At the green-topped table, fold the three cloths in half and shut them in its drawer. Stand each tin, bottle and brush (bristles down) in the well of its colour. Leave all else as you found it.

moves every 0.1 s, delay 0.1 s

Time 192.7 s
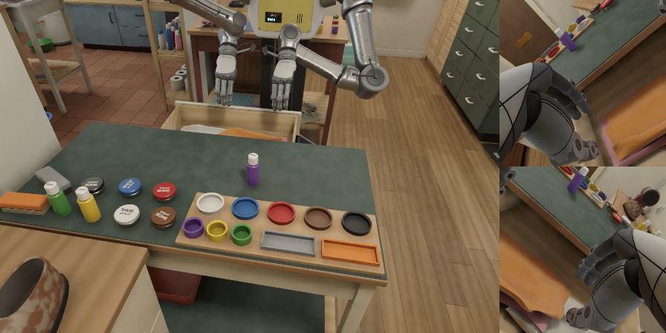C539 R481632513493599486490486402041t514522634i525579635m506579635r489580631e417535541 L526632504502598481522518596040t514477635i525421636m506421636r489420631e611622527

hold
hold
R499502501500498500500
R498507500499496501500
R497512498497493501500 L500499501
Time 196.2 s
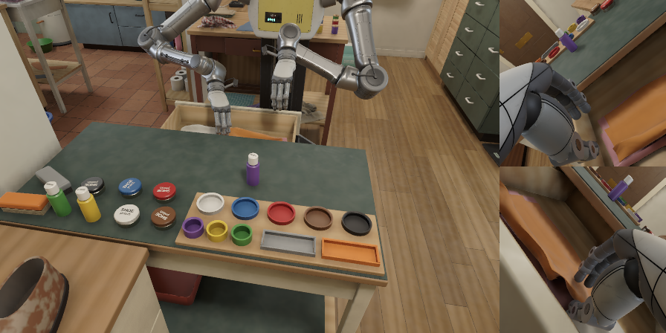C539 R476663508497596472527474407028t515530633i525574635m506575635r489575631e400610597 L526632504502598481522518596040t514477635i525421636m506421636r489420631e611622527

Ri500496500m500495500
Rt500503500i500496500m500495500
Ri500499500m500499500r500497500
Rt501512497i499494499m500498499r500497500
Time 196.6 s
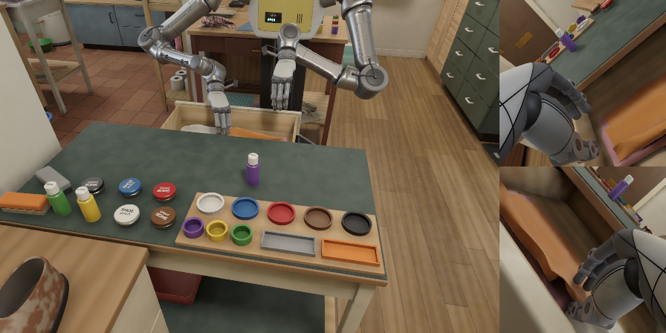C539 R476663507497596472527474407022t515532634i525570635m506569635r489569631e400610596 L526632504502598481522518596040t514477635i525421636m506421636r489420631e611622527

Rt500500501i500498500m500498500
Rt500501501i500497501m500496501r500498500
Rt500499502i501498501r500497500
R500499502t501504500i500496500m500495500r500495500
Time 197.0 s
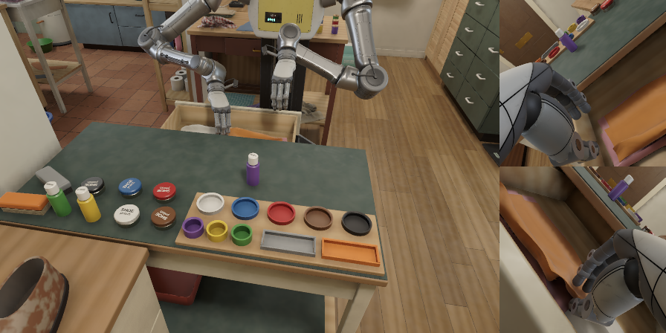C539 R476663507497596472527474407016t516535634i524567636m506567636r489566631e400610596 L526632504502598481522518596040t514477635i525421636m506421636r489420631e611622527

R500499503t501505500i500494500m500494500r500495500
R499499503t501505500i500494500m500494500r500495500
R499498503t501504500i500494500m500494500r500495500
Rt501505500i500494500m500494500r500495500
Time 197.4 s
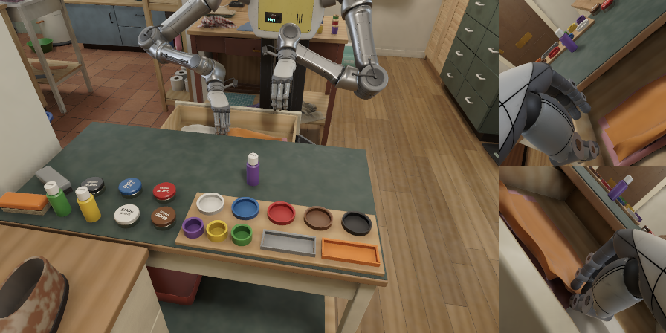C539 R476663508497596472527474407004t517540635i525560636m506560636r489560631e400609597 L526632504502598481522518596040t514477635i525421636m506421636r489420631e611622527

R500497501t501505500i500494500m500494500r500495500
R501498501t501505500i500493499m500494500r500495500
Rt501506499m500496499r500495500
Rt502518494i497489496m499493496
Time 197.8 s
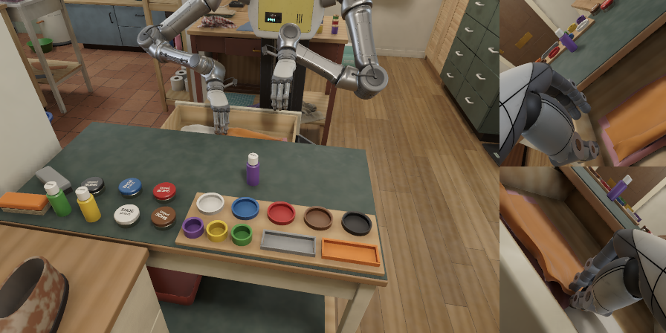C539 R475662508497596472527474407000t517540636i526556636m507556638r489554632e400609597 L526632504502598481522518596040t514477635i525421636m506421636r489420631e611622527

Rt504530488i495483493m499489494
Rt505537483i494479491m499487493
Rt505536483
Rt505536483
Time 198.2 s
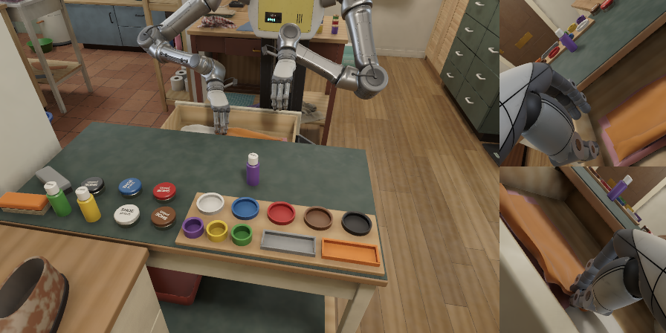C539 R476662508497596472527474407000t517542636i524555636m507556637r489551632e400609597 L526632504502598481522518596040t514477635i525421636m506421636r489420631e611622527

Rt505535483
Rt505535483m499487493
Rt505535483
R501497500t505535483
R501495500t505536483
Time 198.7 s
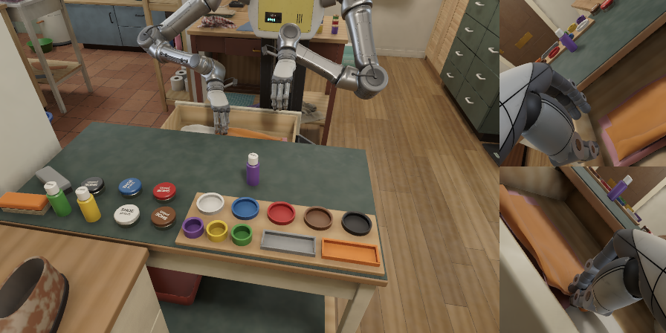C539 R476662508497596472527474407000t517542635i526554636m509555637r489551632e400609597 L526632504502598481522518596040t514477635i525421636m506421636r489420631e611622527

R501493500t505536483
R501490500t505536483
R502488499t505536483
R502487498t505537483i494481491
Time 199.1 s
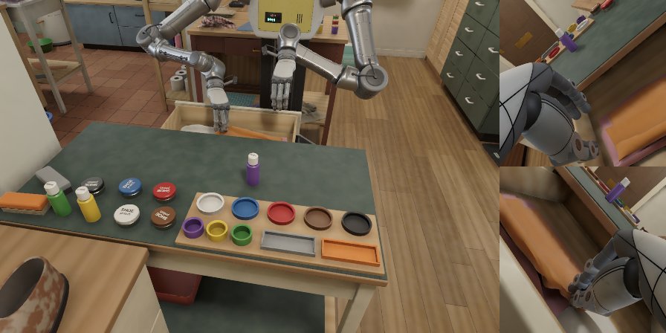C539 R476659508497596472527474407000t517541635i526553636m510555637r489551632e399608596 L526632504502598481522518596040t514477635i525421636m506421636r489420631e611622527

R502486496t505536483
R502485496t505536483
R503484495t505536483
R503484494t505536484
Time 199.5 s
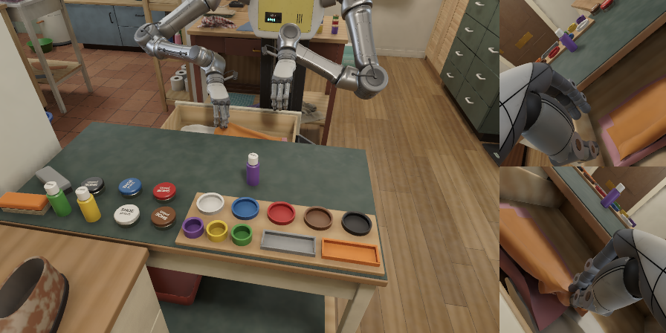C539 R476653506497596472527474407000t517542635i526554636m510555637r489551632e398605594 L526632504502598481522518596040t514477635i525421636m506421636r489420631e611622527

R504484492t505536484
R504484492t505536483
R504485493t505536483e502498490
R504486494t505536483
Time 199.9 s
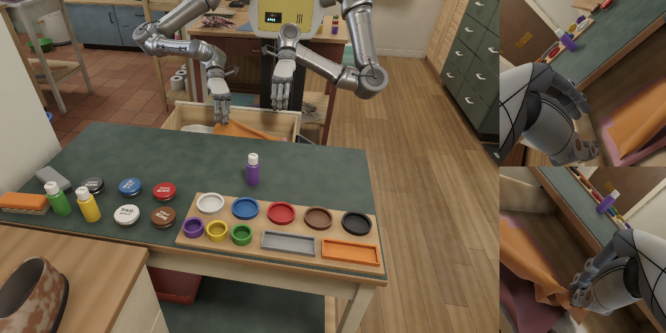C539 R477647503497596472527474407000t517542635i526554636m510556637r489551632e398603589 L526632504502598481522518596040t514477635i525421636m506421636r489420631e611622527

R503490495t505536483
R502493496t505536483
R502495498t505536483
R501497500t505536483
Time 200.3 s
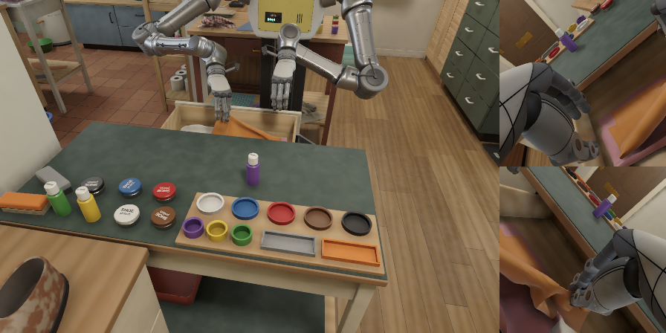C539 R478644500497596472527474407000t517542635i526554636m510556637r489551632e399602586 L526632504502598481522518596040t514477635i525421636m506421636r489420631e611622527

Rt505536483
Rt505536483
Rt505536483
Rt505536483
Rt505536483
R502498501500499500500t505536483
R503495500500497500500t505536483
R504492499501495500500t505536483
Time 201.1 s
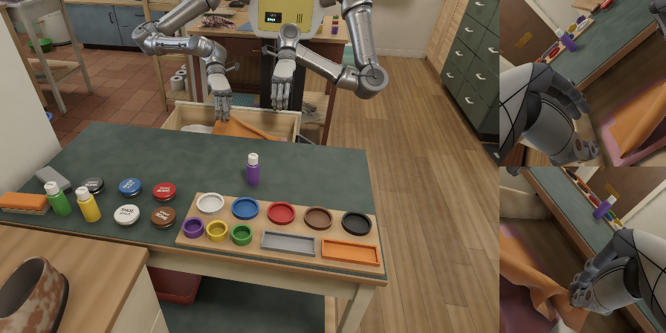C539 R478643500497596472528474407000t517542635i526554636m510556637r489551632e399602586 L526632504502598481522518596040t514477635i525421636m506421636r489420631e611622527

R505488498501493500500t505536483
R506485498502491500500t505536483
R507483497502490500500t505536483
R507483497502489500500t505536483
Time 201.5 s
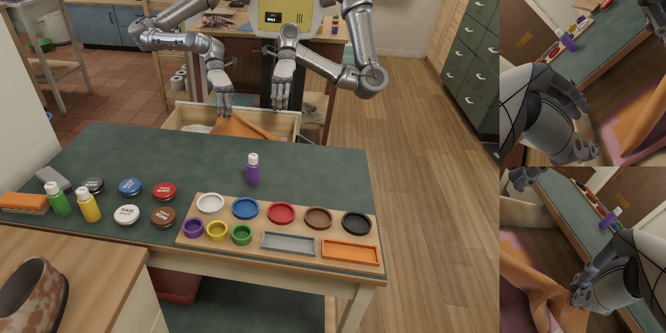C539 R480638500500597474538476411000t517542635i526555636m510556637r489551632e397596583 L526632504502598481522518596040t514477635i525421636m506421636r489420631e611622527

R508483497502488500500t505536483
R509483497502488499500t505536483
R510483497502488499500t505536483
R510485496501489499500t505536483
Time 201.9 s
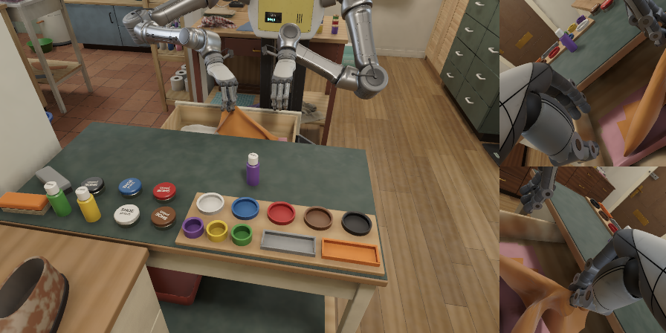C539 R483632498504597477551478417000t517542636i526555636m510556637r489551632e395588578 L526632504502598481522518596040t514477635i525421636m506421636r489420631e611622527

R509487497501490499500t505536483e500484489
R507489498501492499500t505536483e500483490
R505491498501494500500t505536483e499483491
Rt505536483e500490494
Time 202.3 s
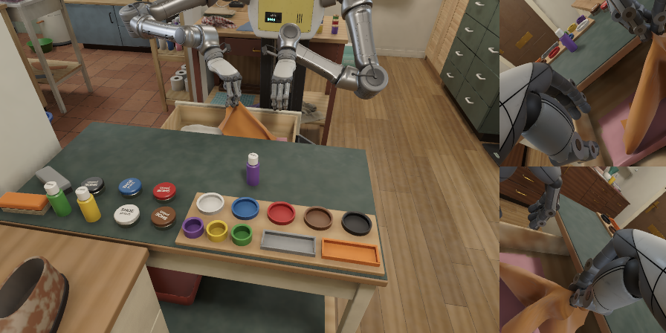C539 R487627497508598479563479425000t517542636i526554636m510556637r489551632e395581574 L526632504502598481522518596040t514477635i525421636m506421636r489420631e611622527

R502497500t505536483
Rt505536483
R501499501t505536483
Rt505536483
Rt505536483
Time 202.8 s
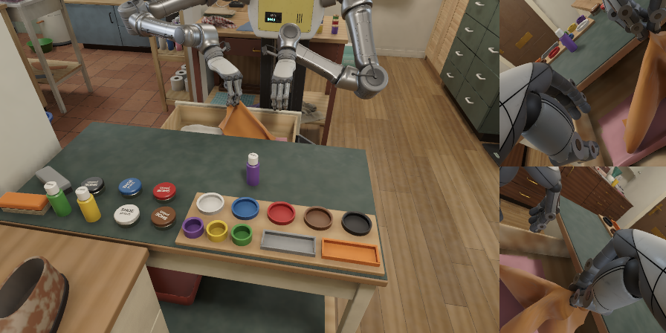C539 R488626496508598480564479426000t517542636i526554636m510556637r489551632e395578572 L526632504502598481522518596040t514477635i525421636m506421636r489420631e611622527

R501499501500499500500t505536483
R502499501t505536483
Rt505536483
Rt505536483
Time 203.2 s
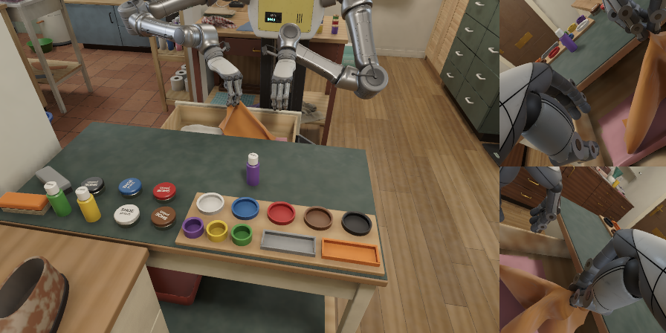C539 R488626496508598480565479427000t517542636i526554636m510556637r489551632e395578572 L526632504502598481522518596040t514477635i525421636m506421636r489420631e611622527

Rt505536483
Rt505536483
R501498501499501500500t505536483
R501495501499502500500t505536483
R502490500499504499500t505536483
R502484498499507499500t505536483
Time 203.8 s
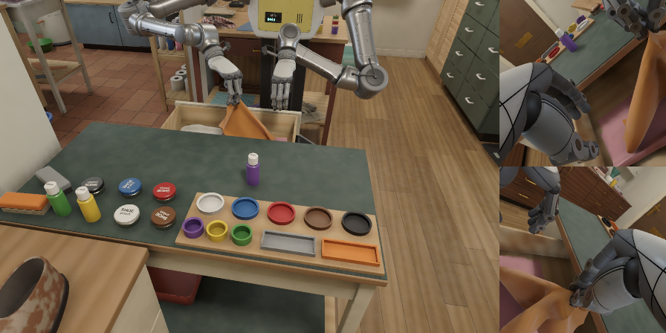C539 R488625496508597479563479425000t517542636i526554636m510556637r489551632e395578572 L526632504502598481522518596040t514477635i525421636m506421636r489420631e611622527

R503480497499509498500t505536483
R503475497499511498500t505536483
R503473497499512498500t505536483
R503471496498512498500t505536483
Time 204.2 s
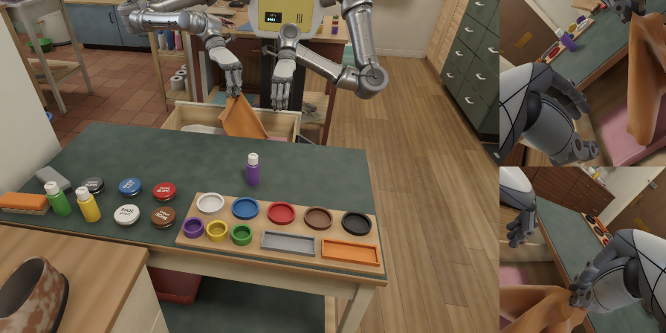C539 R488616495508597477551476418000t517542636i525554636m510556637r489551632e395577570 L526632504502598481522518596040t514477635i525421636m506421636r489420631e611622527

R502471496498512498500t505536483
R501471498498512498500t505536483
R500471498498512499500t505536483
R499471498498511499500t505536483
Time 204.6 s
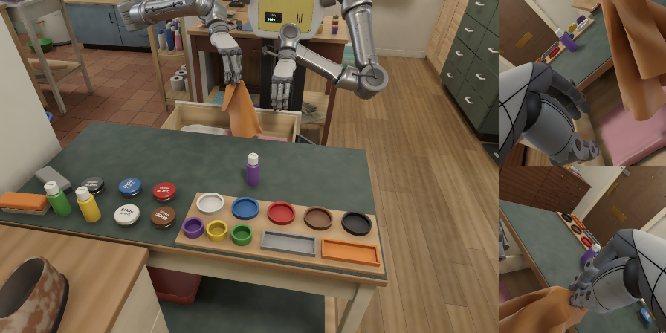C539 R488604493507596473535472411000t517542636i525554636m510555637r489551632e397574566 L526632504502598481522518596040t514477635i525421636m506421636r489420631e611622527

R498471499498511499500t505536483
R498471499498510499500t505536483
R497471499498510499500t505536483
R497471500498510499500t505536483
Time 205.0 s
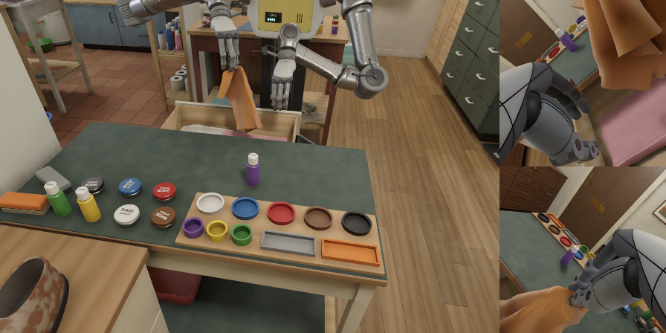C539 R487592492505595469520469407000t517542635i525554636m510555637r489551632e399569562 L526632504502598481522518596040t514477635i525421636m506421636r489420631e611622527

R497472500498510499500t505536483
R497474500499509500500t505536483
R498477499499507500500t505536483
R499483500499506500500t505536483
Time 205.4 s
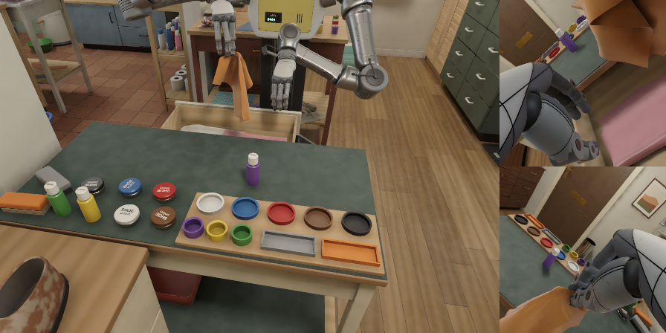C539 R485581491502594467507467406000t517542635i525554636m510555637r489551632e401563557 L526632504502598481522518596040t514477635i525421636m506421636r489420631e611622527

R499489501499504500500t505536483
R500494501t505536483
Rt505536483
Rt505536483
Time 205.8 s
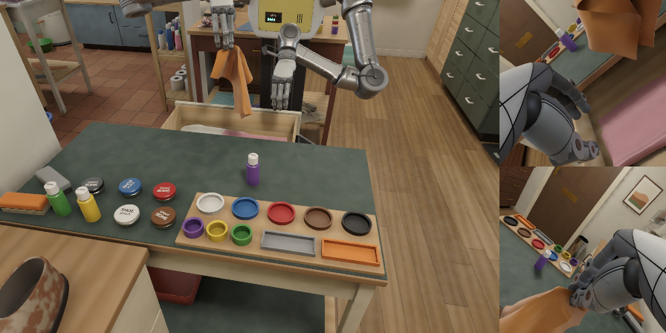C539 R484577491501594465502465406000t517542635i525554636m510555637r489551632e402559556 L526632504502598481522518596040t514477635i525421636m506421636r489420631e611622527

Rt505536483
Rt505536483
Rt505536483
Rt505536483
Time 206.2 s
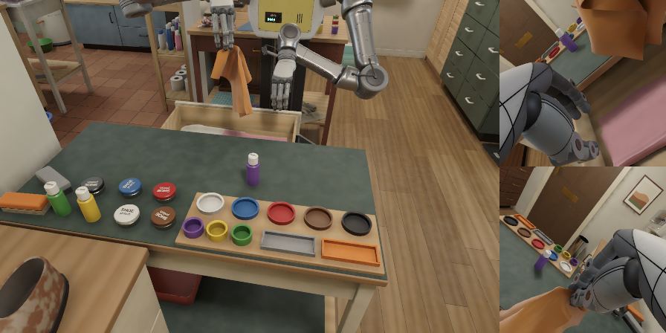C539 R484577491501594466502466406000t517542635i525554636m510555637r489551632e402559555 L526632504502598481522518596040t514477635i525421636m506421636r489420631e611622527

Rt505536483
Rt505536483
Rt505536483
Rt505536483
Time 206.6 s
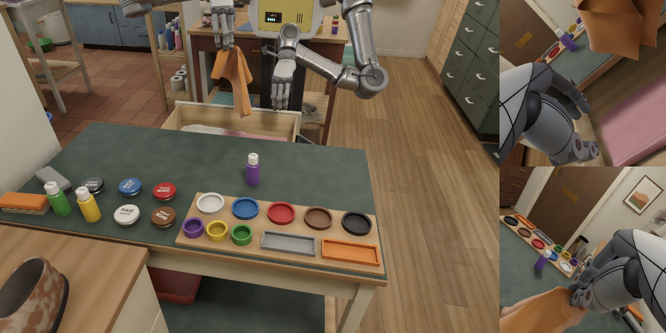C539 R484577491501594466502466406000t517542635i525554636m510555637r489551632e402559555 L526632504502598481522518596040t514477635i525421636m506421636r489420631e611622527

Rt505536483
Rt505536483
Rt505536483
Rt505536483
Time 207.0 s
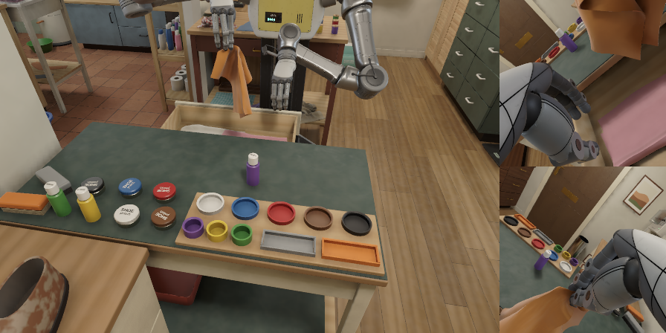C539 R484577491501594466502466406000t517542635i525554636m510555637r489551632e402559555 L526632504502598481522518596040t514477635i525421636m506421636r489420631e611622527

Rt505536483
Rt505536483
Rt505536483
Rt505536483
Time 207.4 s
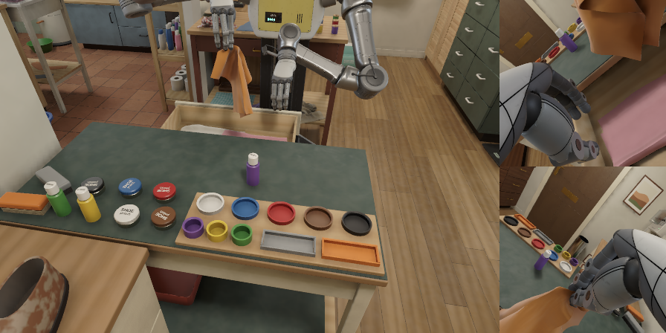C539 R484577491501594466502466406000t517542635i525554636m510555637r489551632e402559555 L526632504502598481522518596040t514477635i525421636m506421636r489420631e611622527

Rt505536483
Rt505536483
Rt505536483
Rt505536483
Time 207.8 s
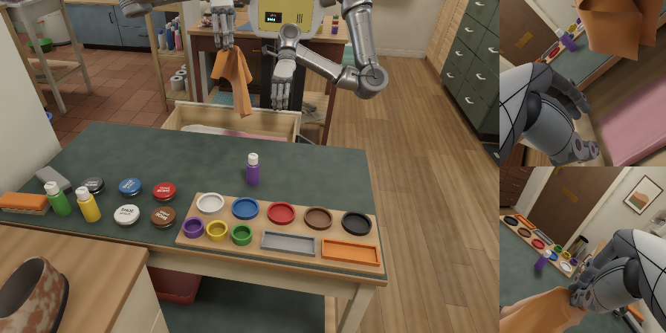C539 R484577491501594466502466406000t517542635i525554636m510555637r489551632e402559555 L526632504502598481522518596040t514477635i525421636m506421636r489420631e611622527

Rt505536483
Rt505536483
Rt505536483
Rt505536483
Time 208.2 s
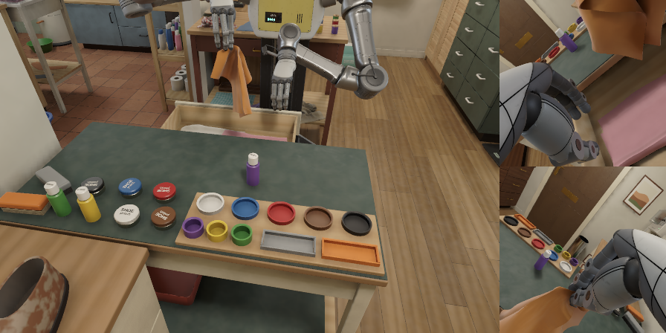C539 R484577491501594466502466406000t517542635i525554636m510555637r489551632e402559555 L526632504502598481522518596040t514477635i525421636m506421636r489420631e611622527

Rt505536483
Rt505536483
Rt505536483
Rt505536483
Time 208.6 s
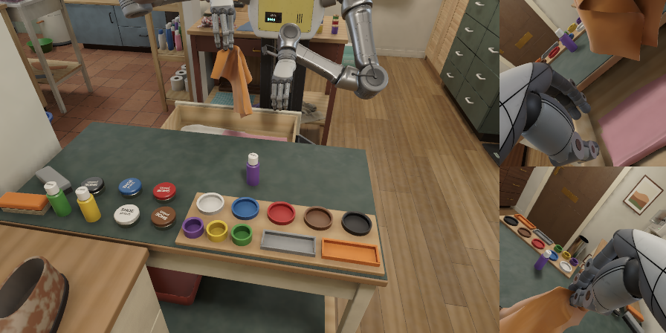C539 R484577491501594466502466406000t517542635i525554636m510555637r489551632e402559555 L526632504502598481522518596040t514477635i525421636m506421636r489420631e611622527

Rt505536483
Rt505536483
Rt505536483
R501498500500499500500t505536483 L501499500501500501500
R501496500500498500500t505536483 L502498499502501504500
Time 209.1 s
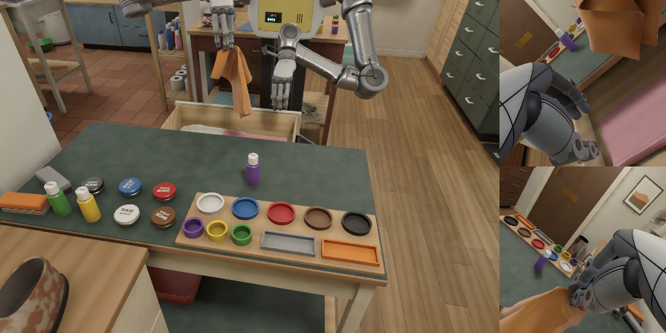C539 R484577491501594466503466406000t517542635i525554636m510555637r489551632e402559555 L526632504502598481522518596040t514477635i525421636m506421636r489420631e611622527

R500494499500495500500t505536483e497502505 L502497497503502507500
R500491499500493500500t505536483e495503507 L503497495504503510500t500499500i500501500m500501500r500502500
R499489498500491500500t505536483e492501510 L503496494504504512500t500501500i500499500m500499500r500499500
R499488498500489500500t505536483 L503496494505504514500r500499500
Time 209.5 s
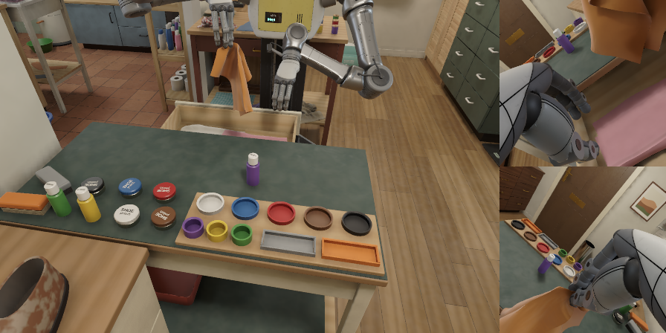C539 R484575490503594466510466407000t517542635i525554636m510555637r489551632e401560557 L526631502491599487523515596039t514477635i525421636m506422636r489421631e615623529

R498487497499489499500t505536483 L503496493506504515500i500499500r500499500
R498488497499489499500t505536483 L504496493506504515500t500500499i500501500m500501500r500501500
R498488497500489500500t505536483 L504496492505504515500t500500499i500500499m500500499r501500500
R499488497500488500500t505536483 L503496492505504516500r500499500
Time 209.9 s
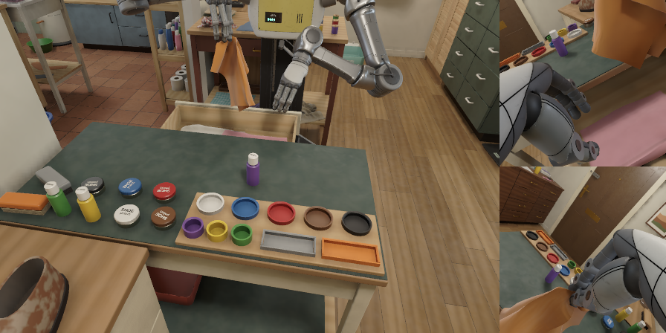C539 R483570489509594467525465410000t517542635i526554636m510555637r489551632e397559562 L526630499470595496526512596041t514478634i525421636m506421636r489420631e626624534

R499488497500488500500t505536483 L503497492506504516500t500501500i500499500m500499500r500499500e525501515
R499488497500489499500t505536483 L503497493506504516500
R499489497500490499500t505536483 L502497493506504516500
R499490498500490500500t505536483 L501497493506504516500
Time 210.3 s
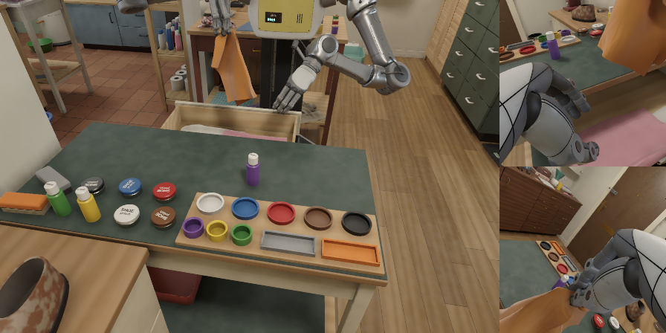C539 R483565487515594469540466415000t517542635i526554636m510555637r489551632e396558564 L526628496450586507530510595042t514478634i525420635m506420635r489419631e636625540

R499492499500492500500t505536483 L500498493506504515500
R499494499500495500500t505536483 L500498493506504515500
R500496500500497500500t505536483 L498498493506504515500
Rt505536483 L497498493506504516500
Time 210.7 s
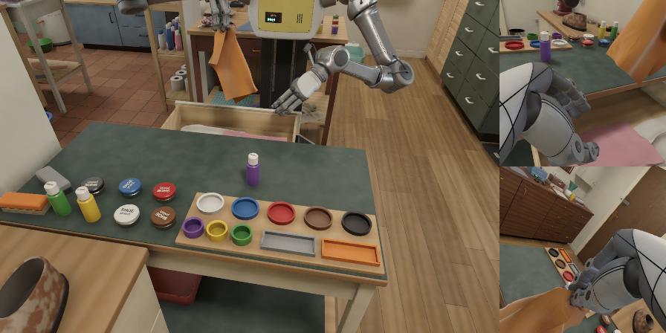C539 R482562486517594471548466419000t517542635i526554636m510555637r489551632e396559565 L525627494435575516533509594042t514478634i525420635m506420635r489419631e641625546

Rt505536483 L495498492507504515500
Rt505536483 L492498491508504514500t500501500i500499500m500499500r500499500
Rt505536483 L489498491508504514500
Rt505536483 L486498491508504513500
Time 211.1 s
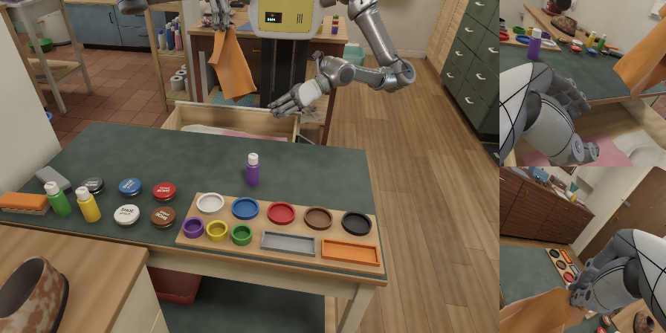C539 R482562486518594471549466420000t517542635i526554636m510555637r489551632e396559565 L522626490421554529538506592043t514479634i525420635m506420635r489419631e643625546

Rt505536483 L484499492509504513500
Rt505536483 L483499493509504513500
Rt505536483 L483499493509504513500
Rt505536483 L482499492509504513500
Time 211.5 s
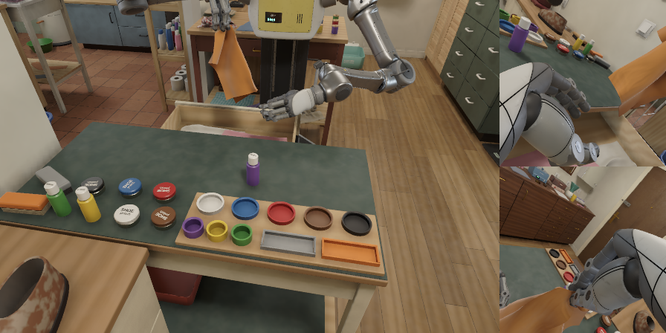C539 R482562486518594471549466420000t517542635i526554636m510555637r489551632e396559565 L514624487415534540544502590044t514479634i525419635m506419635r489419631e640623542

Rt505536483 L483499493508504512500e488490481
Rt505536483 L485498494507503511500
Rt505536483 L489499496505503508500
Rt505536483 L492499498504502506500
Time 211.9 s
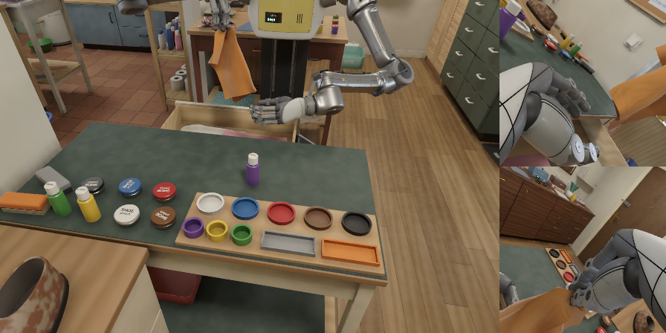C539 R482562486518594471549466420000t517542635i526554636m510555637r489551632e396559565 L507623484413514548548500588044t514479634i525419635m506419635r489418631e635620535

Rt505536483 L496499499502501504500
Rt505536483 L499499500
Rt505536483
Rt505536483
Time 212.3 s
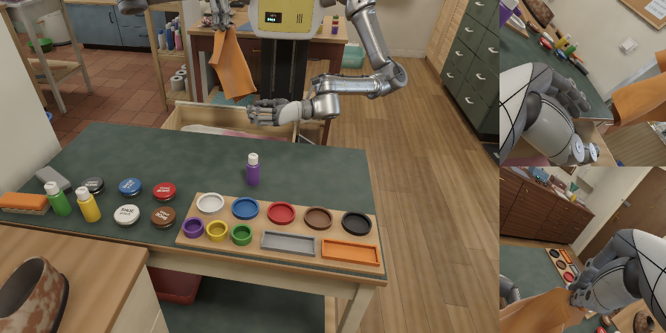C539 R482562486518594471549466420000t517542635i526554636m510555637r489551632e396559565 L505623483413508549550501587044t514479634i525419635m506419635r489418631e631623536

Rt505536483
Rt505536483
Rt505536483
Rt505536483
Rt505536483
Rt505536483
Rt505536483
Rt505536483
Rt505536483
Rt505536483
Rt505536483
Rt505536483
Rt505536483
Rt505536483
Rt505536483
Rt505536483
Rt505536483
Rt505536483
Rt505536483
Rt505536483
Rt505536483 L499499502
Rt505536483 L496499503500498500500
Rt505536483 L492498506500497500500
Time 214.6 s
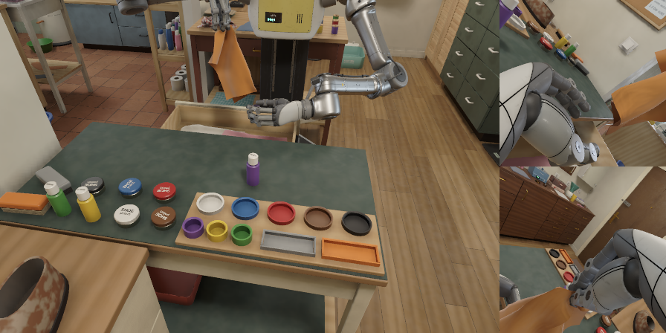C539 R482562486518594471549466420000t517542635i526554636m510555637r489551632e396559565 L505623483413508549550500587044t514479634i525419635m506419635r489418631e631623536

Rt505536483 L488498508500495500500
Rt505536483 L485498511500494500500i500501500m500501500r500501500
Rt505536483 L481496514500493500500
Rt505536483 L480496513500494500500t500497500i500503500m500503500r500503500
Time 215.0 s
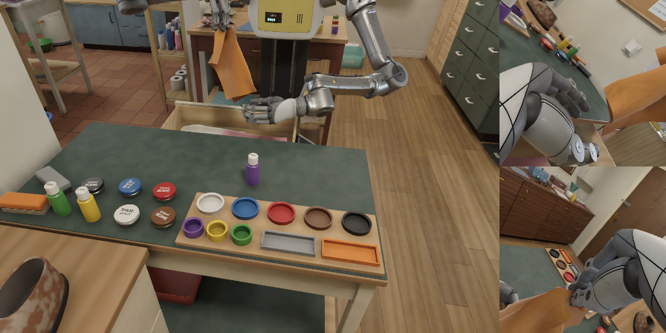C539 R482562486518594471549466420000t517542635i526554636m510555637r489551632e396559565 L500623486411509544544500590044t514479634i525419635m506419635r489419631e630623536

Rt505536483 L482496510500496501500t500495500m500501500e474523518
Rt505536483 L485497508t500499500i500501500m500501500r500501500e482512508
Rt505536483 L490498505t500498500i500502500m500502500r500502500
Rt505536483 L494499503t500494499i500504499
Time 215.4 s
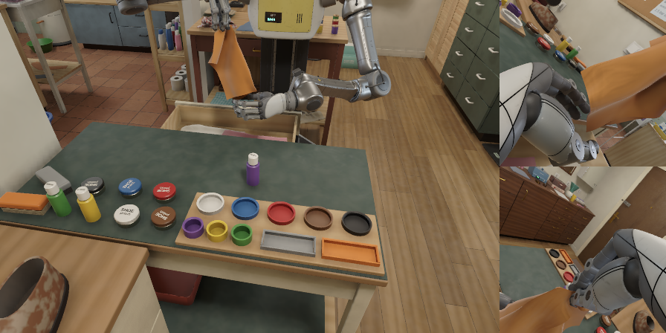C539 R482562486518594471549466420000t517542635i526554636m510555637r489551632e396559565 L492622490408509539539500592038t514476634i525422635m506421635r489421631e620634543

Rt505536483 Lt500500501i500501500m500501500r500501500
Rt505536483 Lt500498500i500502500m500501500
Rt505536483 Lt500502500i500499500
Rt505536483 Lt500497500i500502500m500503500r500503500
